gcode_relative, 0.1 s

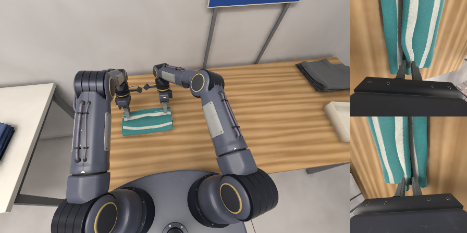R 550 -24 44, -39 1 -92, 92 -3 -39, 17. L 542 185 43, -39 1 -92, -92 3 39, 14. Base. Head -8 58. Camera 43 -9 779, 52 -7 -85, -14 -99 0

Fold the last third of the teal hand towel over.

T1 G91 G1 X0.8 Y-0.1 Z1.9 A0.1 B-2.2 C0.0 S45.6
T2 G91 G1 X0.4 Y-0.1 Z2.3 A-0.1 B-2.4 C0.0 S45.0
